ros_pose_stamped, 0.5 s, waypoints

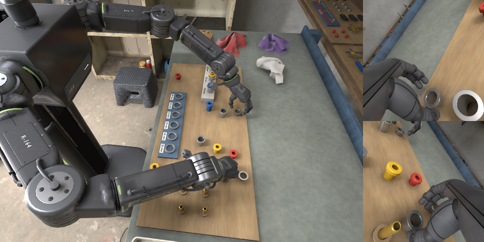R 637 -219 911, 4 3 -100, 77 64 5, 45, tips 13 11 105, 20 69 105, 5 68 105, -9 34 56, -18 33 50. L 705 74 905, 4 -2 -100, -88 48 -4, 44, tips 13 -11 105, 20 -69 106, 5 -68 105, -8 -34 56, -18 -33 50. Base. Camera 554 -509 1539, -9 61 -79, 99 12 -2
right_pose: {position: {x: 0.6366, y: -0.2192, z: 0.9113}, orientation: {x: 0.425, y: 0.905, z: 0.022, w: 0.009}}
right_gripper: {position: 0.0449}
right_thumb: {thumb_x: 0.0128, thumb_y: 0.0107, thumb_z: 0.1046}
right_index: {index_x: 0.0199, index_y: 0.0687, index_z: 0.1053}
right_middle: {middle_x: 0.0053, middle_y: 0.0679, middle_z: 0.1054}
right_ring: {ring_x: -0.0085, ring_y: 0.0336, ring_z: 0.0557}
right_little: {little_x: -0.0181, little_y: 0.0330, little_z: 0.0504}
left_pose: {position: {x: 0.7048, y: 0.0743, z: 0.9046}, orientation: {x: -0.510, y: 0.860, z: -0.017, w: 0.011}}
left_gripper: {position: 0.0444}
left_thumb: {thumb_x: 0.0127, thumb_y: -0.0112, thumb_z: 0.1046}
left_index: {index_x: 0.0198, index_y: -0.0685, index_z: 0.1055}
left_middle: {middle_x: 0.0054, middle_y: -0.0680, middle_z: 0.1053}
left_ring: {ring_x: -0.0084, ring_y: -0.0339, ring_z: 0.0559}
left_little: {little_x: -0.0181, little_y: -0.0330, little_z: 0.0503}
base: {forward: 0.0000, left: 0.0000, turn_left: 0.000}

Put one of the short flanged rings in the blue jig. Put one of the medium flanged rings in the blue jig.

right_pose: {position: {x: 0.6370, y: -0.2204, z: 0.8934}, orientation: {x: 0.425, y: 0.905, z: 0.022, w: 0.010}}
right_gripper: {position: 0.0394}
right_thumb: {thumb_x: 0.0128, thumb_y: 0.0132, thumb_z: 0.1045}
right_index: {index_x: 0.0199, index_y: 0.0663, index_z: 0.1053}
right_middle: {middle_x: 0.0053, middle_y: 0.0658, middle_z: 0.1054}
right_ring: {ring_x: -0.0085, ring_y: 0.0336, ring_z: 0.0560}
right_little: {little_x: -0.0176, little_y: 0.0330, little_z: 0.0507}
left_pose: {position: {x: 0.7052, y: 0.0744, z: 0.8867}, orientation: {x: -0.510, y: 0.860, z: -0.017, w: 0.011}}
left_gripper: {position: 0.0394}
left_thumb: {thumb_x: 0.0128, thumb_y: -0.0127, thumb_z: 0.1045}
left_index: {index_x: 0.0198, index_y: -0.0651, index_z: 0.1053}
left_middle: {middle_x: 0.0054, middle_y: -0.0658, middle_z: 0.1054}
left_ring: {ring_x: -0.0084, ring_y: -0.0339, ring_z: 0.0562}
left_little: {little_x: -0.0172, little_y: -0.0330, little_z: 0.0488}
base: {forward: 0.0001, left: 0.0001, turn_left: 0.000}
